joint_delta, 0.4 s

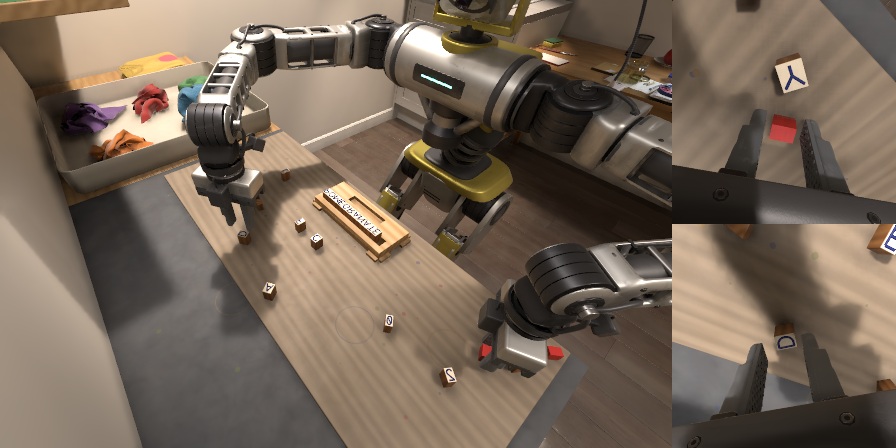R joints 92 22 -93 75 -88 88 -163, 523 -95 69, 1 0 -100, -59 81 0, 31. L joints 77 86 -84 122 86 -85 -25, 333 363 33, -1 0 -100, 88 47 -1, 31. Torso joints 324. Base. Camera 640 348 513, -43 -53 -73, -78 62 2

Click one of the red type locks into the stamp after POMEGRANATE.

L500500500500500500500469 B500500500
